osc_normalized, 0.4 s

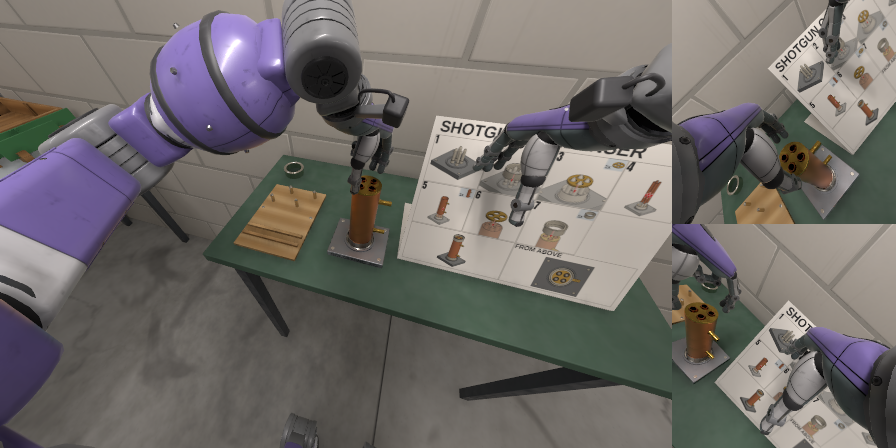R 487 -131 232, 0 0 -100, 97 26 0, 96, tips 15 -12 123, 21 106 124, 4 106 125, -13 107 122. L 499 65 202, -2 1 -100, -95 31 3, 62, tips 15 -8 125, 24 -85 126, 6 -85 126, -10 -40 66. Head 17 50. Camera 172 23 450, 62 19 -76, 29 -96 0

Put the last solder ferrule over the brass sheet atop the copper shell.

[0.000, 0.000, 0.000, 0.000, 0.000, 0.000, -1.00, 0.000, 0.000, 0.000, 0.000, 0.000, 0.000, 0.000, 0.000, 0.000, 0.000, 0.000, 0.000, 0.287, 0.370, 0.205, 0.001, -0.002, 0.013, -0.28, 0.000, 0.000, 0.000, 0.000, 0.000, 0.000, 0.000, 0.000, 0.000, 0.000, 0.000, 0.000, 0.000, 0.000]
